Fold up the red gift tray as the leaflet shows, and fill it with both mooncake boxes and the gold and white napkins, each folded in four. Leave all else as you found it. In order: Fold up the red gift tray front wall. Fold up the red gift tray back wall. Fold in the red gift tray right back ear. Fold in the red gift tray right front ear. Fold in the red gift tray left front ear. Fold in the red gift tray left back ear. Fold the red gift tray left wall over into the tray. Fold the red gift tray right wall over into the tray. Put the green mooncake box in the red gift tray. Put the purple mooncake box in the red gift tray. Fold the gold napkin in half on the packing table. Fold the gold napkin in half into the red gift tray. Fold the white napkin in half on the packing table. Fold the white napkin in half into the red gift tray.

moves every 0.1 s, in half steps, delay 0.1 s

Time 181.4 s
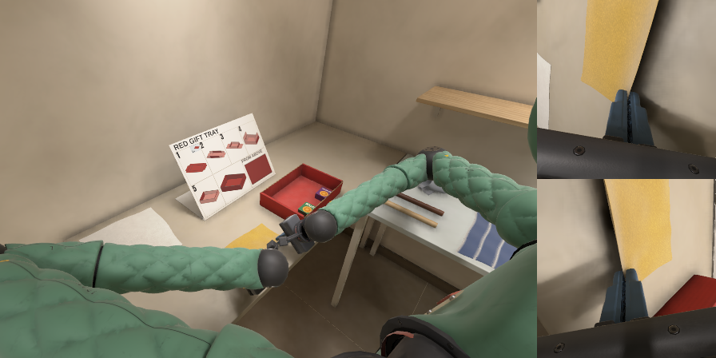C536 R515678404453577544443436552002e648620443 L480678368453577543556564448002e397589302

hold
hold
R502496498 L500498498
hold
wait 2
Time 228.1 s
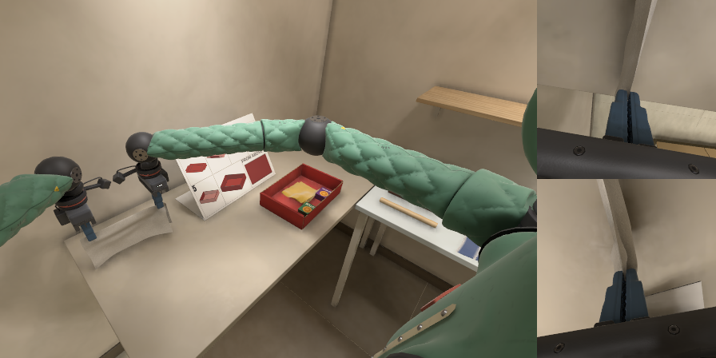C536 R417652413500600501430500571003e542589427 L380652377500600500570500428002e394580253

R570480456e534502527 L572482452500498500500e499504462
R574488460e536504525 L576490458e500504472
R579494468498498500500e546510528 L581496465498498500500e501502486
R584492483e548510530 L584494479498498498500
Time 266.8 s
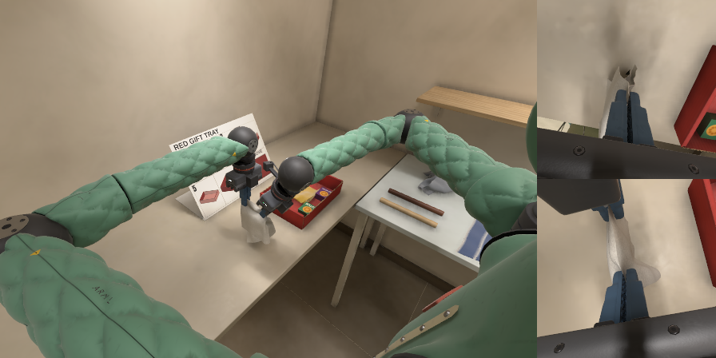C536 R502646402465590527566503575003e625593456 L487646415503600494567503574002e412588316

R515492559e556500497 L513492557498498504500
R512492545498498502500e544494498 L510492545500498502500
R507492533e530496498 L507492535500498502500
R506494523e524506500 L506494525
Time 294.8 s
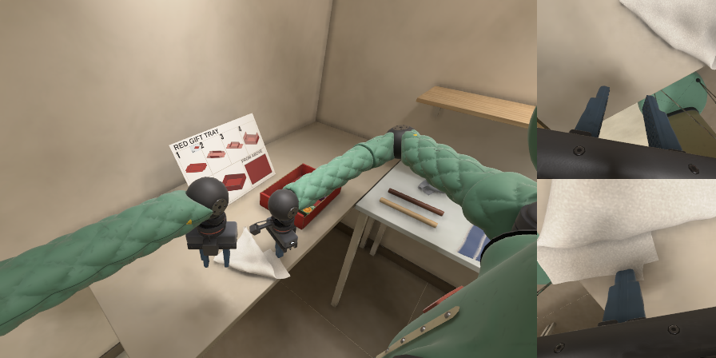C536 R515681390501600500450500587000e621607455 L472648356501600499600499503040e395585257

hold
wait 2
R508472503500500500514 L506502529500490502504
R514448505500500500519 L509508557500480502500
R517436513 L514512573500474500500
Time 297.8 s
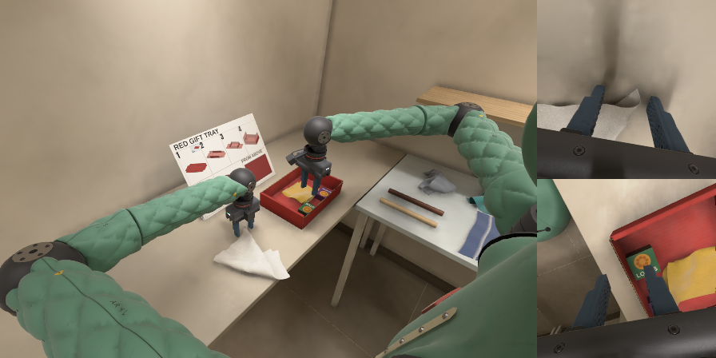C536 R540642428500600500437500577040e663584451 L484681415501600500574499567050e412604313

hold
hold
L498498498
R496496496 L496498496
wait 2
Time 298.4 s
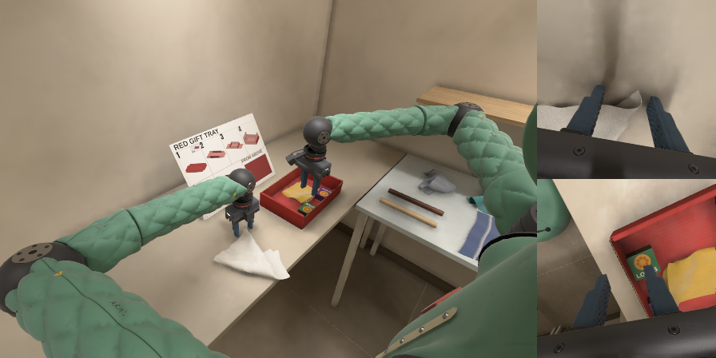C536 R539643428500600500437500577040e663584452 L484681415501600500574499567050e412604313

hold
L500496498500500500492
hold
hold
hold
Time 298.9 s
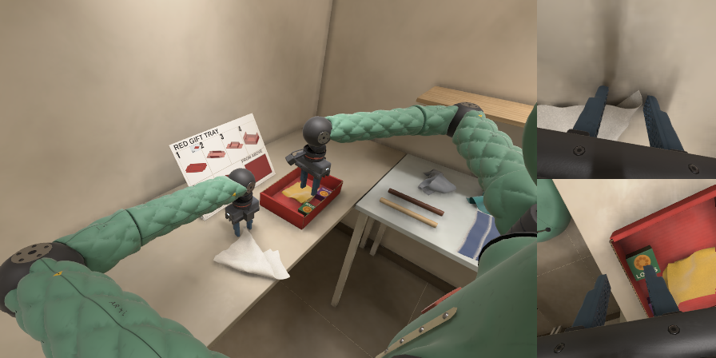C536 R539642428500600500437500577040e663584452 L484681415501600500574499567042e412604313

L498498496500500500491
hold
hold
hold
L500496498500500500492
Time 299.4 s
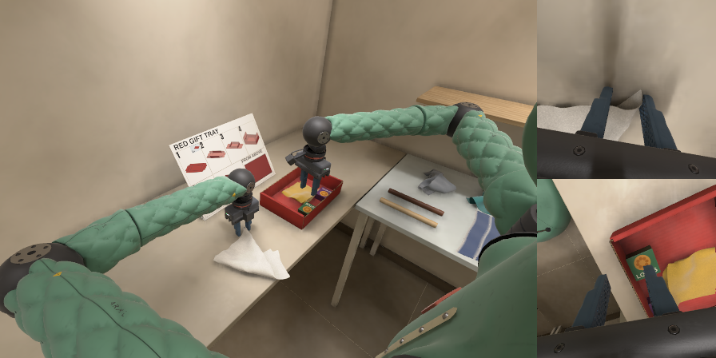C536 R539642428500600500437500577040e662584452 L484681415501600500574499567033e412604313

hold
hold
L500498498
L500498498500500500490
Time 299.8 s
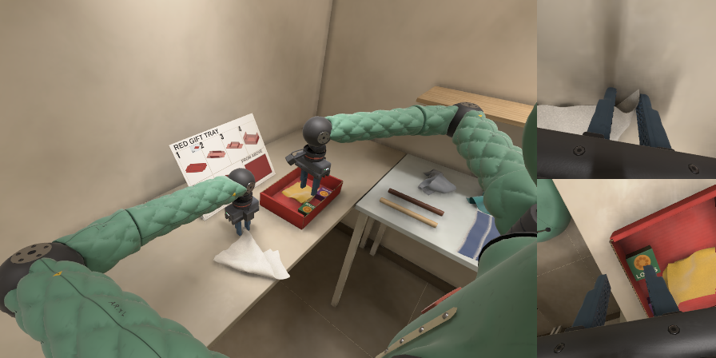C536 R539643428500600500437500577040e662584452 L484681415501600500574500567025e412604313

L500498498500500500490
hold
hold
L500496498500500500494
hold
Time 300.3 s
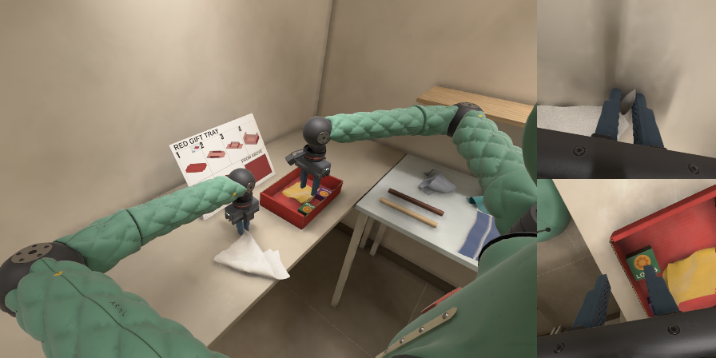C536 R539643428500600500437500577040e662584452 L484681415501600499574500567015e412604313

hold
hold
L500498496502500500495
hold
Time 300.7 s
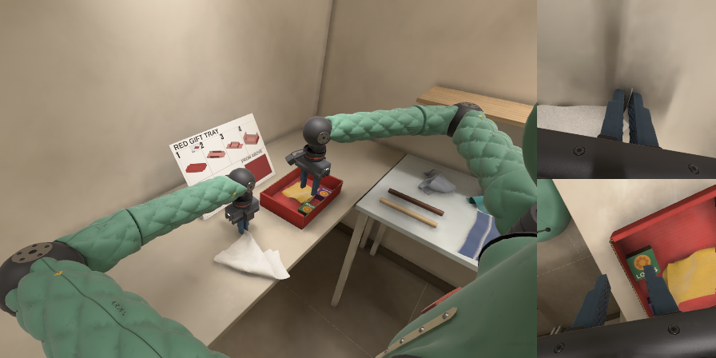C536 R539643428500600500437500577040e662584452 L484681415501600499574500567002e412604313

L500498498500500500500
hold
hold
hold
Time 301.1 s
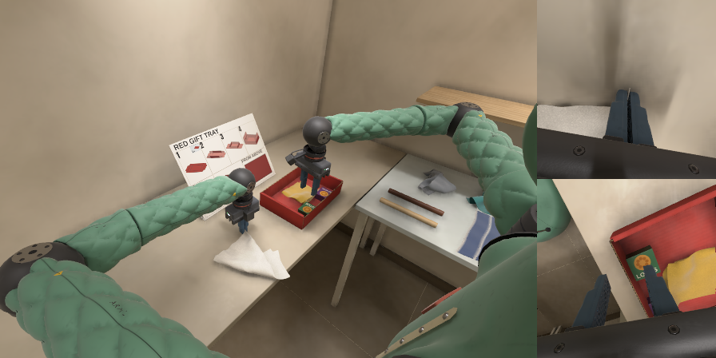C536 R539642428500600500437500577040e663584452 L484681415501600500574500567002e412604313

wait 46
L497466494
L495436492
L493418489
L495420488
L489424483
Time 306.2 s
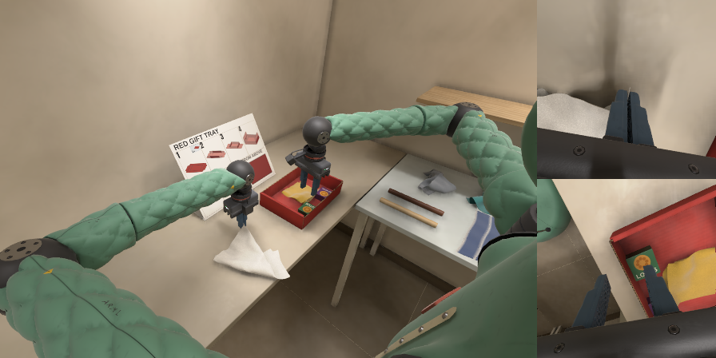C536 R539643428500600500437500577040e663584452 L483671414501600500574499567002e410599311

L486426477
L481432466e486466475
L477434460
L474442452
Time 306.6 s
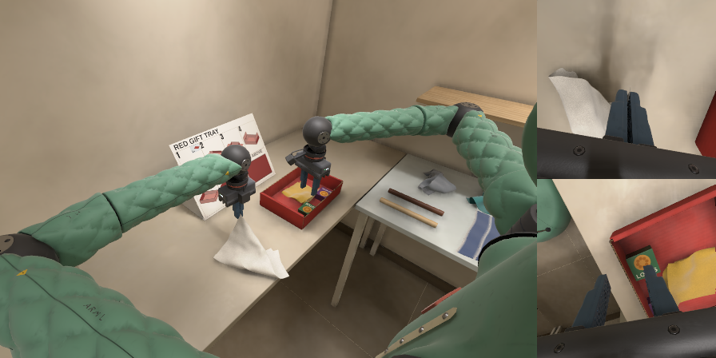C536 R539643428500600500437500577040e662585452 L480656410501600500574499567002e407592306

L470442449
L470448447
L472448448
L470454445
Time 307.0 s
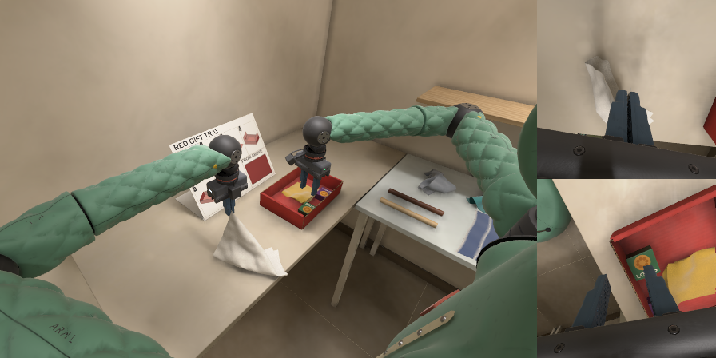C536 R539642428500600500437500577040e663585452 L474645400501600500574499567002e403586295

L467456443
L463464443500502500500
L459470438e485490439
L455482436498504500500e485492435
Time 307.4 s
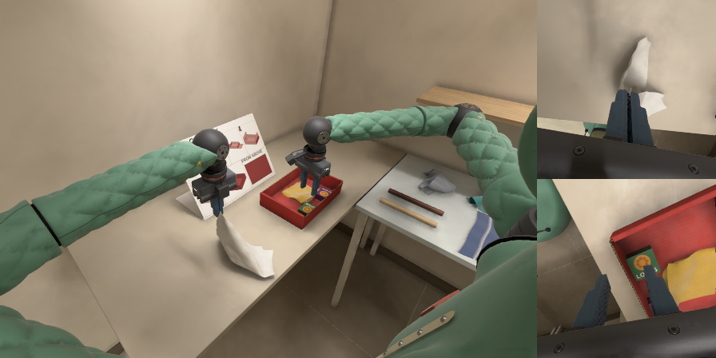C536 R539642428500600500437500577040e663585452 L468636389501600500575499566002e399583283

L453490436500504500500
L457504438500504500500
L457510438500506500500
L457516438498506500500
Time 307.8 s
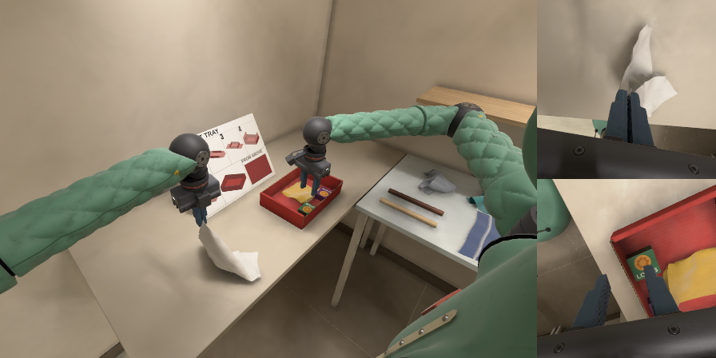C536 R539643428500600500437500577040e663585452 L459635377501600500577499564002e396582267

L457520440500506500500
L455520440500504500500
L459518442500504500500e499508436
L475510464e499502462
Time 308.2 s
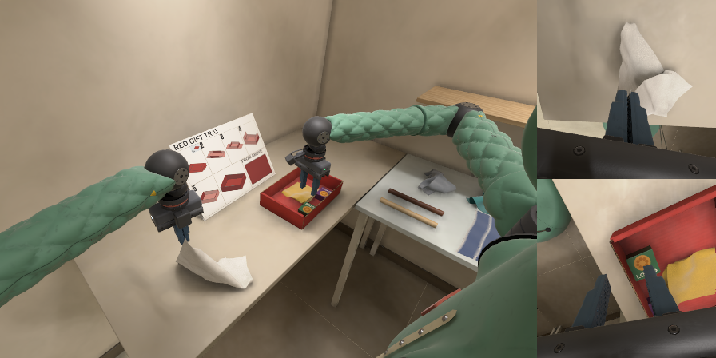C536 R539642428500600500437500577040e663585452 L449639365501600500579499561002e394585250

L491502485500502500500e500506494
L502498498e499508508
Le499506510
hold
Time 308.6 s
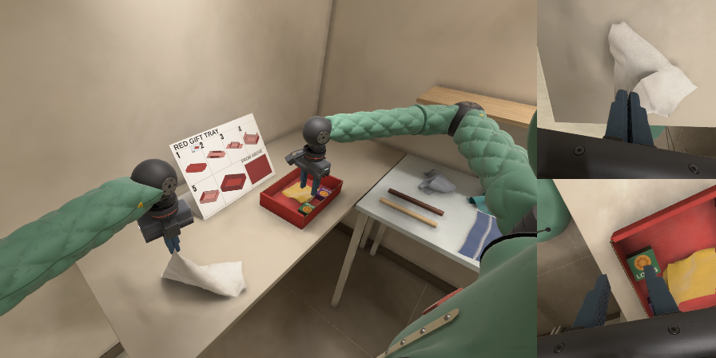C536 R539642428500600500437500577040e663584452 L446641360501600500580499560002e394585244

hold
hold
hold
hold
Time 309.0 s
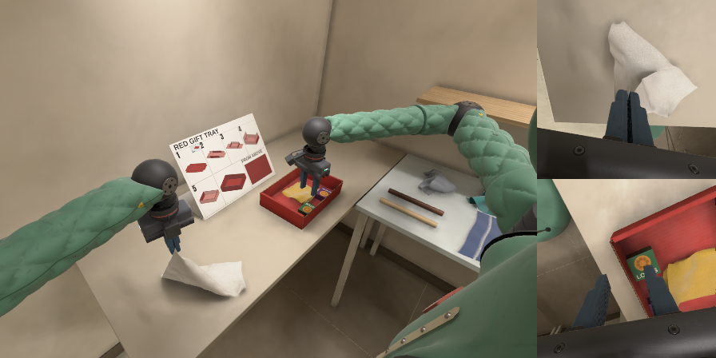C536 R539643428500600500437500577040e662584452 L446641360501600500580499560002e394585244

L502496500
hold
hold
hold
hold
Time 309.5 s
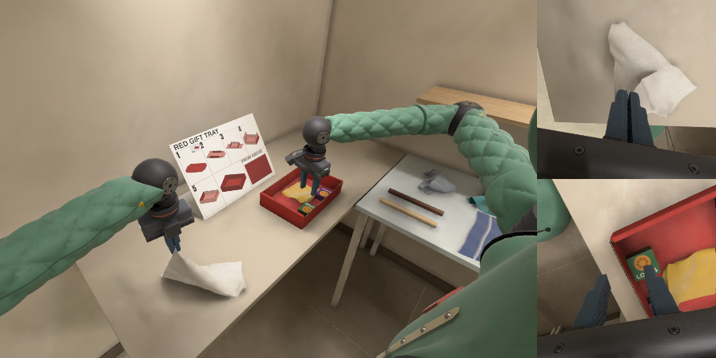C536 R539642428500600500437500577040e663584452 L446640360501600500580499560002e394585245

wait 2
R465496487500500500504 L501504482500514500500
R430492476 L503510466500526500500
R406492468 L500514456500534500500
R408494468e392498517 L500512456500534500500
R410494471e393496513 L502512454500534500500
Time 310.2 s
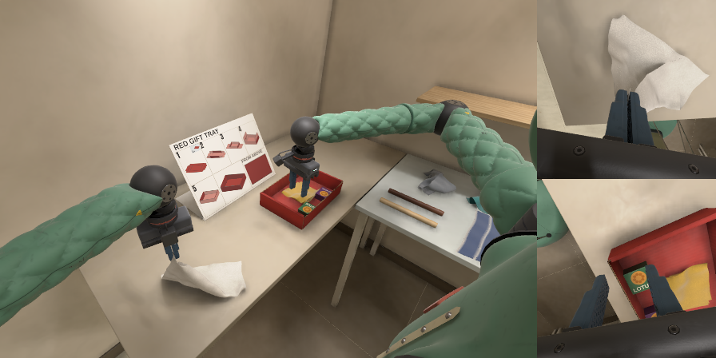C536 R527642424500600500437500577044e649584455 L446642355501600500588499548002e395586240

R414490473e393494507 L504512456500532500500
R414492471 L504512456500534500500
R414496471 L503516460500534500500
R412492469500500502505 L503514462500534500500
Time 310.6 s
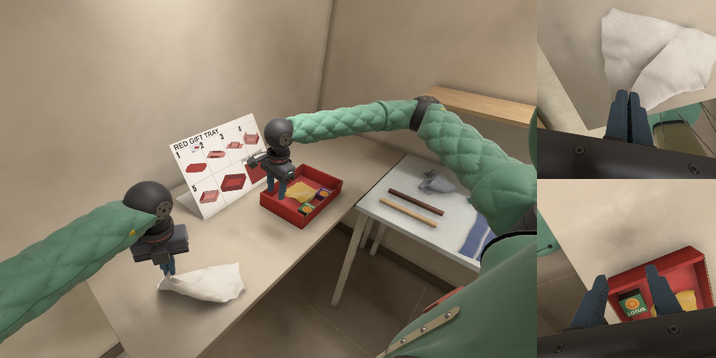C536 R509641419501600500437500577044e629582456 L446646346501600499597499525002e395588231

R416496467500500500503 L507520464500534500500
R419498463e401502490 L509522465500532500500
R419498459e401498486 L509524467500534500500
R420502453 L509526467500534500500
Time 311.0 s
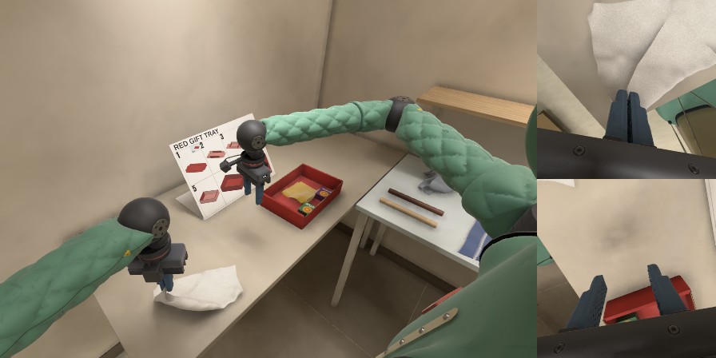C536 R491641412501600500437501578049e609582455 L446650339501600499600499502002e397590223

R422506451 L511532469500534500500
R422506449 L512532473500532500500
R426508448e408510472 L512534475500532500500e505508492
R428510444e410510471 L514534473500534500500
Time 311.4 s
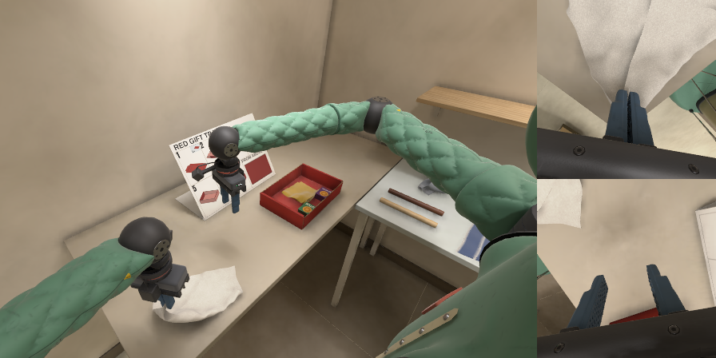C536 R474642402501600500437501577047e590582451 L448657332501600499598499478002e398592217

R433510442502500502503e410512467 L514534473500534502500
R437514439e415514465 L514534473500532502500
R437516437500498502504 L512536473500532500500
R437516437 L512536473500534500500
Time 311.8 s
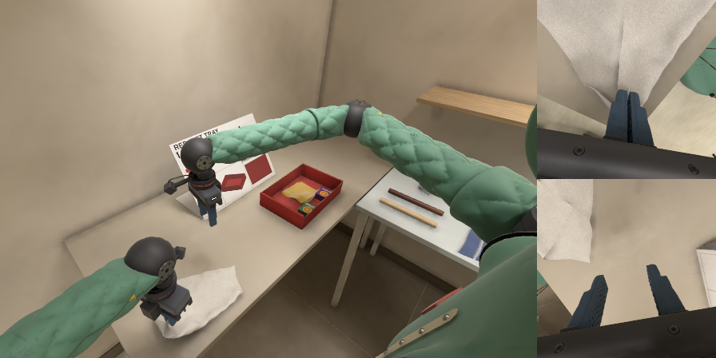C536 R459645391501600501437500577050e572583445 L450665327500600499590500456002e399594214

R437514437 L510532477500530500500e503506486
R439516435 L509520485500520500500e502500498
R439516437
R439518437 L504498500
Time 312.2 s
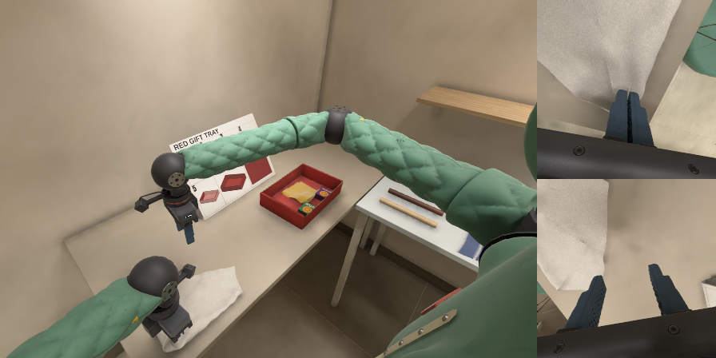C536 R445649377501600500436500577051e556586437 L451672322500600499579499439002e400595210

R443516439500500502504
R463510459
hold
R504496500500502500497 L504496500
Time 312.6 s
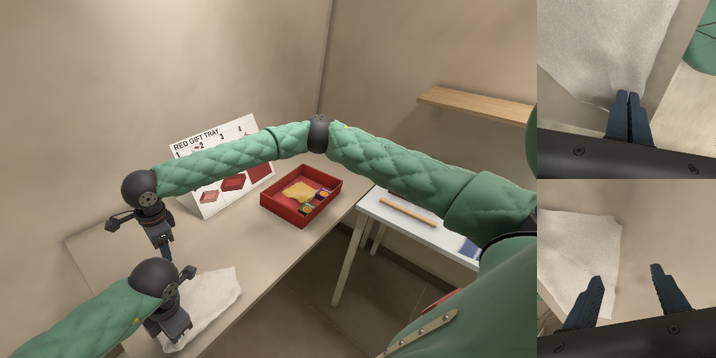C536 R434653366501600500436500577055e544589428 L451672322500600499579499438002e400595211

hold
hold
hold
hold
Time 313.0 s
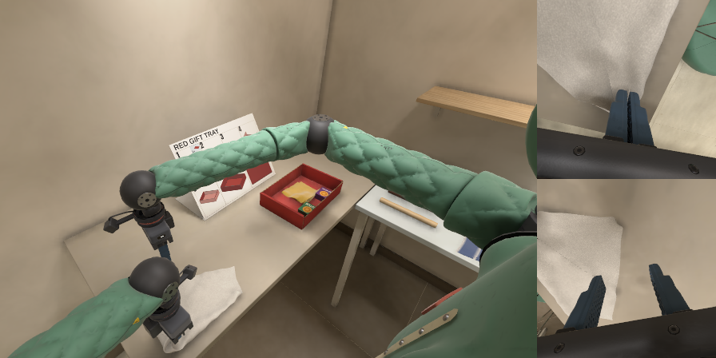C536 R434653366501600500437500577052e543589428 L451672322500600499579499438002e400595211

R502496500
hold
hold
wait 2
R506496500 L504498500
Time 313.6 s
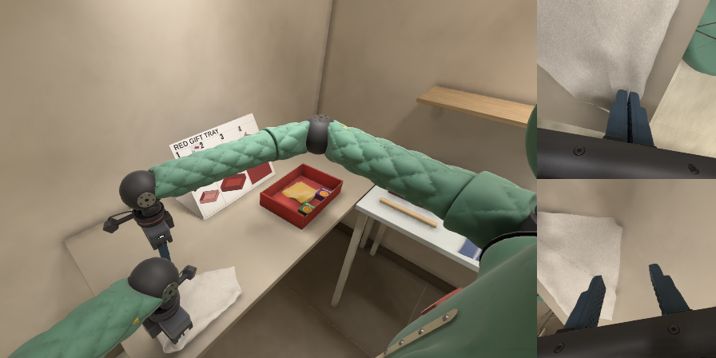C536 R434653366501600500437500577052e543589428 L451672322500600499579499438002e400595210

hold
R506496500
hold
hold
R500504500500484502503e491502493
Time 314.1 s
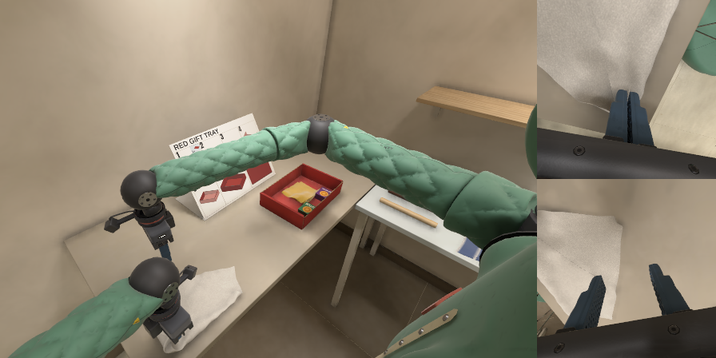C536 R434652366501600500437500577052e544589428 L451672322500600499579499438002e400595211

R500510502500468502500
R498512502500460500500
R498512502500460500496
R498514502500460500500
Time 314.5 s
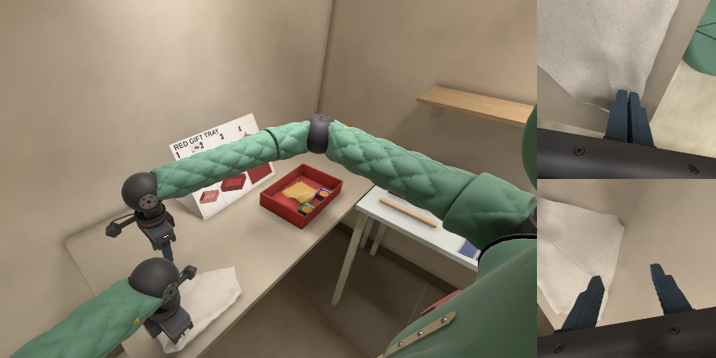C536 R434654367500600500424500565055e544589428 L451672322500600499579499438002e400596211

R500512502500460500500
R500510500500460500500
R498510500500460500500e491512491
R498512498500460500500e491508491
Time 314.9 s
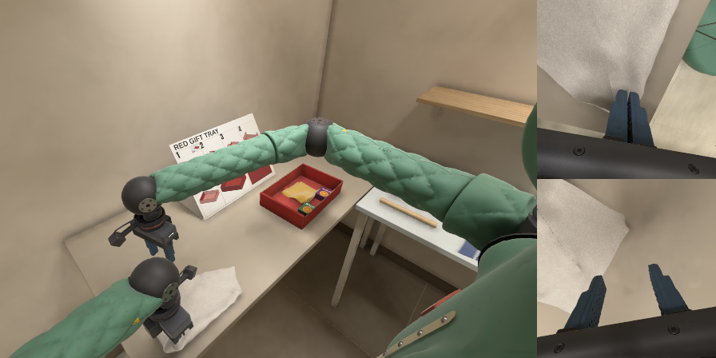C536 R433657367501600500409500541051e543591428 L451672322500600499579499438002e400596211

R498512498500460502500
R500514496500460502500
R498510498500462500500
R498510496502462500500
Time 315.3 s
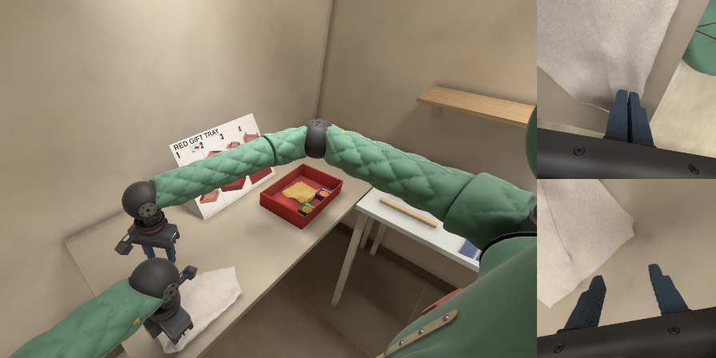C536 R432661367500600500401500513051e543592427 L451672322500600499579499438002e400595211

R498512494500460500500
R501510492500460500500
R501512492500460500500e487508489
R501510492500462502500
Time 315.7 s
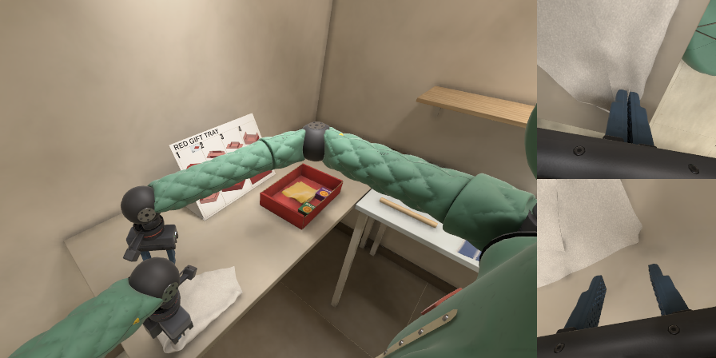C536 R431664366500600500401500485051e541594426 L451672322500600499579499438002e400595211

R501512492500460502500
R503510490500460500500
R503512488500460500500
R501512488500462500500
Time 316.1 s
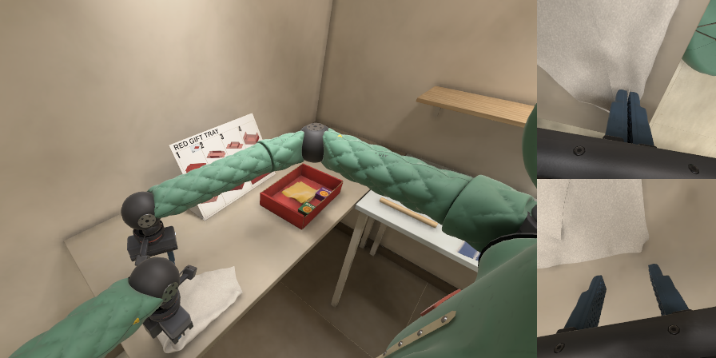C536 R431667364500600500409500458051e540595425 L451672322500600499579499438002e400596211

R501512488500462500500
R501512488500460500500e487510487
R503512488500460502500e489510489
R503510486500460502500e485510487
